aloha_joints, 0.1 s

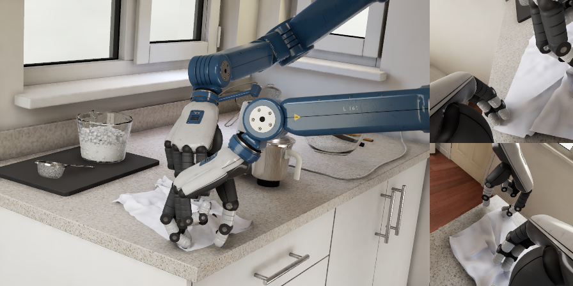R joints -33 50 19 115 62 -56 -6, 456 -520 54, -13 10 -99, 97 23 -10, 36, tips 21 37 176, 33 95 178, 9 95 178, -14 57 94, -30 56 84. L joints 58 -15 -92 55 51 -47 18, 632 -399 24, -4 7 -100, -50 86 8, 45, tips 21 -34 177, 34 -100 178, 9 -100 178, -14 -57 93, -30 -55 84. Torso joints 621. Camera 1674 309 532, -81 -54 -24, -57 82 8
[1.019, -0.258, -1.603, 0.965, 0.890, -0.818, 0.319, 0.33, 0.021, -0.034, 0.177, 0.034, -0.100, 0.178, 0.009, -0.100, 0.178, -0.014, -0.057, 0.093, -0.030, -0.055, 0.084, -0.581, 0.880, 0.325, 2.004, 1.081, -0.978, -0.109, 0.26, 0.021, 0.037, 0.176, 0.033, 0.095, 0.178, 0.009, 0.095, 0.178, -0.014, 0.057, 0.094, -0.030, 0.056, 0.084, 0.621]

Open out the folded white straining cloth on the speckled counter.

[1.041, -0.255, -1.625, 1.001, 0.854, -0.840, 0.421, 0.34, 0.021, -0.033, 0.177, 0.034, -0.103, 0.179, 0.009, -0.100, 0.178, -0.014, -0.057, 0.093, -0.030, -0.055, 0.084, -0.556, 0.861, 0.360, 1.949, 1.003, -0.958, -0.039, 0.26, 0.021, 0.037, 0.176, 0.033, 0.095, 0.178, 0.009, 0.095, 0.178, -0.014, 0.057, 0.094, -0.030, 0.056, 0.084, 0.620]
